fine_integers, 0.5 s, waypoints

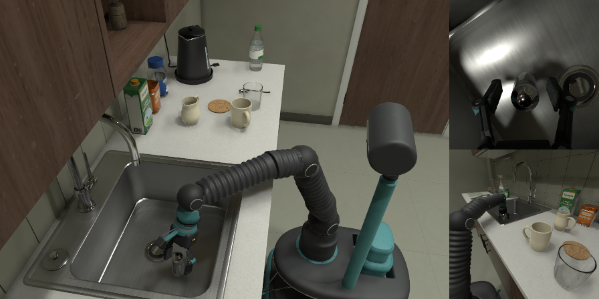R 535 415 47, 16 30 -94, 88 -47 0, 70. Camera 288 1035 1024, 13 -76 -63, -99 -17 0
53485,41504,4707,-25088,-15123,-4390,7005

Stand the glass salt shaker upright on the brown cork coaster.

53503,41529,4723,-25087,-15107,-4412,3503
